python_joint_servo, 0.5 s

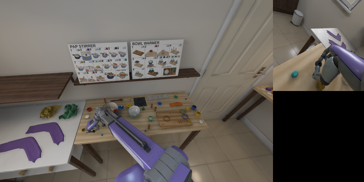R joints -18 72 95 39 -65 -87, 555 285 31, 0 0 -100, -1 100 0, 1, tips 18 31 104, 18 63 104, 7 33 74, -8 29 67, -17 31 59. Torso joints 708. Base. Camera 31 136 892, 66 -31 -69, -43 -90 0
arm.servo_j([-0.320, 1.260, 0.095, 0.686, -1.133, -1.521])
arm.gripper.move(0.001)
arm.move_thumb(0.018, 0.031, 0.104)
arm.move_index(0.018, 0.063, 0.104)
arm.move_middle(0.007, 0.033, 0.074)
arm.move_ring(-0.008, 0.029, 0.067)
arm.move_little(-0.017, 0.031, 0.059)
torso.move(0.708)
base.move(0.000, 0.000, 0.000)

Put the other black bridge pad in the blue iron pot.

arm.servo_j([-0.318, 1.287, 0.090, 0.679, -1.155, -1.502])
arm.gripper.move(0.000)
arm.move_thumb(0.018, 0.034, 0.103)
arm.move_index(0.018, 0.059, 0.103)
arm.move_middle(0.007, 0.033, 0.073)
arm.move_ring(-0.008, 0.029, 0.065)
